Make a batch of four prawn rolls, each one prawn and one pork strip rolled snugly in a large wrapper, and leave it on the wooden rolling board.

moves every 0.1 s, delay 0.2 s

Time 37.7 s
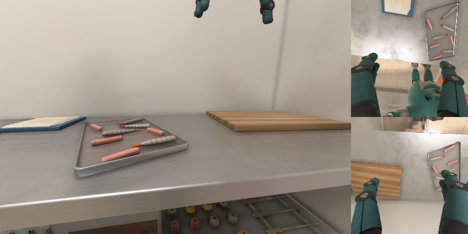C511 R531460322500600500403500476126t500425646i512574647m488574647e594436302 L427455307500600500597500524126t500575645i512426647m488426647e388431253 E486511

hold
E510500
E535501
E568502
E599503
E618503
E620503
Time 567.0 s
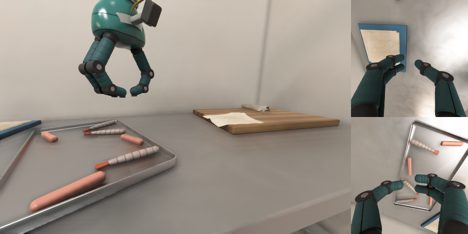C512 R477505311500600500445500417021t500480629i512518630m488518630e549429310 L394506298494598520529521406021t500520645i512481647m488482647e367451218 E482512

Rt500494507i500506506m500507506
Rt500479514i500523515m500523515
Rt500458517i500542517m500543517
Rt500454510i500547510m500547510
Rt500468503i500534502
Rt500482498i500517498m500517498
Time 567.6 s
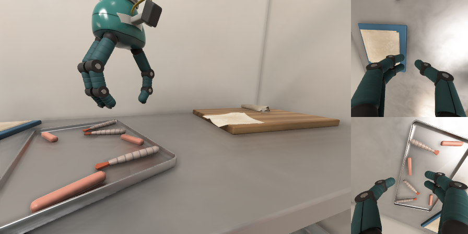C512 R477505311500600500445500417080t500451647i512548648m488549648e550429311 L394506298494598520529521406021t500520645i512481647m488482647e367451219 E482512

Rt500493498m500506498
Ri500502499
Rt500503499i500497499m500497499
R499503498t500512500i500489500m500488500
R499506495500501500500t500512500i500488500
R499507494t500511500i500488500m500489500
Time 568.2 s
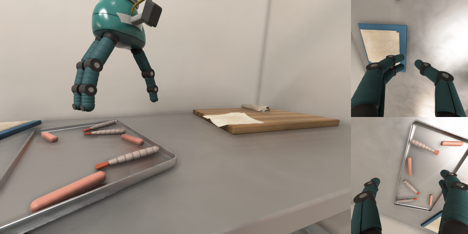C512 R477506311500600500445500417122t500430646i512569647m488569647e550429311 L394506298494598520529521406021t500520645i512481647m488482647e367451219 E482512

R498507495500501500500t500507500i500489500m500489500
R497508496500501500500t500505500i500489500m500489500
R497508496500502500500t500505500i500489500m500489500
R498508495t500506500i500489500m500489500
R498507495t500507500i500489500m500489500e496499499
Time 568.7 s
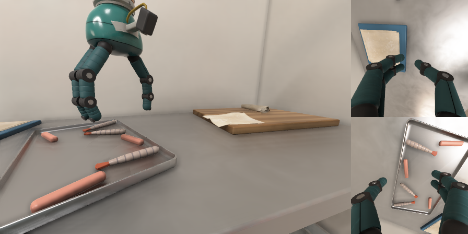C512 R476509308500600500443500418093t500442646i512552647m488553647e548430311 L394506298494598520529521406021t500520645i512481647m488482647e367451219 E482512

R499504497t500508500i500488500m500489500
Rt500509500i500488500m500489500
Rt500509500i500488500m500488500
Rt500509500i500495500m500489500
Rt500508500i500495500m500495500
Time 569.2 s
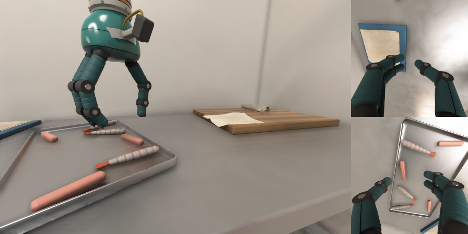C512 R475512307500600500442500418063t500455646i512534647m488536647e546430311 L394506298494598520529521406021t500520645i512481647m488482647e367451219 E482512

Rt500511500i500496500m500496500
Ri500499500m500499500
Rt500507498i500493498m500492498
Rt500504500i500498500m500499500
R500501500t500504499i500497499m500497499
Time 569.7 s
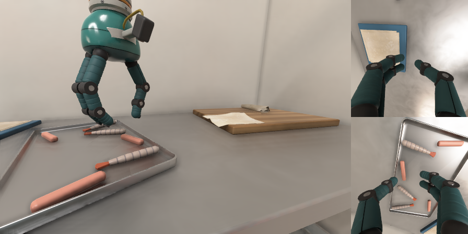C512 R475512307500600500442500418044t500468646i512529647m488528647e546430311 L394506298494598520529521406021t500520645i512481647m488482647e367451219 E482512

R500503501t500511498i500494499m500494499
R500506502500501500500t500501500i500499500m500499500
R499508503t500507498i500494499m500494499
R498510503t500498501i500502501m500503501
R498510503
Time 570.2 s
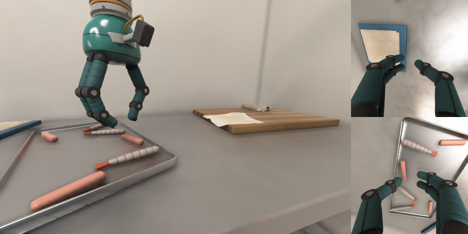C512 R475514308500600500442500419032t500474645i512524646m488523646e546431311 L394506298494598520529521406021t500520645i512481647m488482647e367451219 E482512

R499509502
R500508501
R500505501i500501500
hold
hold
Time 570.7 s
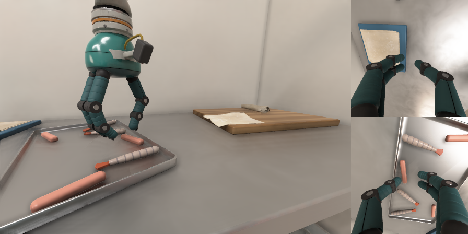C512 R475518309500600500442500419035t500474645i512525646m488525647e545434312 L394506298494598520529521406021t500520645i512481647m488482647e367451219 E482512

R500500500
hold
R500501500
R500502499
R500504499
R500505500
R500506500
R501506499
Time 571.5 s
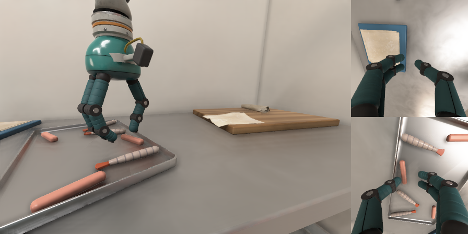C512 R475520309500600500442500419035t500474645i512526646m488526647e544435313 L394506298494598520529521406021t500520645i512481647m488482647e367451219 E482512

R501506499
R500505500t500499500
hold
hold
Rt500503500i500497500m500497500
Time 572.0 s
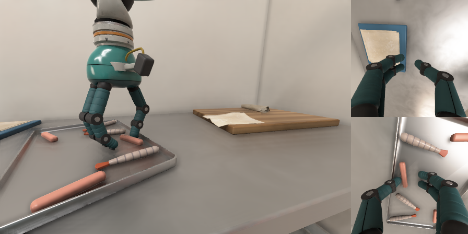C512 R475522308500600500442500419035t500473645i512526646m488525647e544436313 L394506298494598520529521406021t500520645i512481647m488482647e367451219 E482512

Rt500504500i500495500m500495500
Rt500504500
Rt500504500i500495500m500495500
R500501500t500504500i500496500m500495500
Rt500504500i500496500m500495500e498497499
Rt500504500i500496500m500495500
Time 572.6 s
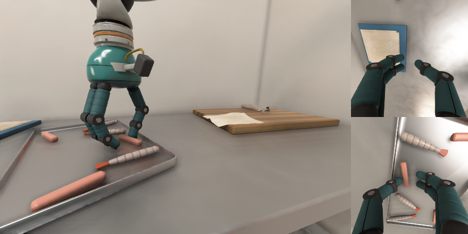C512 R475523308500600500442500419027t500477645i512521646m488521646e544436313 L394506298494598520529521406021t500520645i512481647m488482647e367451219 E482512

Rt500504500i500496500m500495500
Rt500504500i500496500m500495500
Rt500504500i500496500m500495500
Rt500504500i500496500m500495500
Rt500504500i500496500m500495500
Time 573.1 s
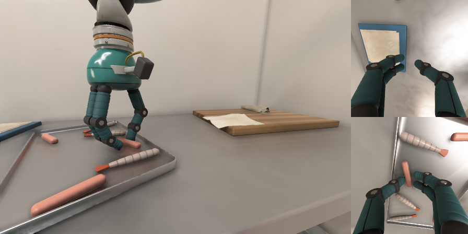C512 R475523308500600500442500419014t500483645i512515646m488514646e544436313 L394507298494598520529521406021t500520645i512481647m488482647e367451218 E482512

Rt500504500i500496500m500498500
Rt500499500i500495500m500501500
Rt500503499i500498499m500497499
Rt500505498i500497498m500495498
Ri500499499
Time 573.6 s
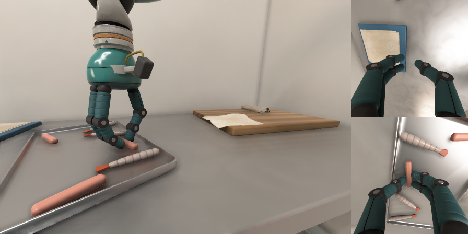C512 R475523308500600500442500419009t500485646i512512647m488511647e544436313 L394507298494598520529521406021t500520645i512481647m488482647e367451218 E482512

Rt500506498i500498499
Ri500497499
R500495500
R500488500
R504480503500502500500
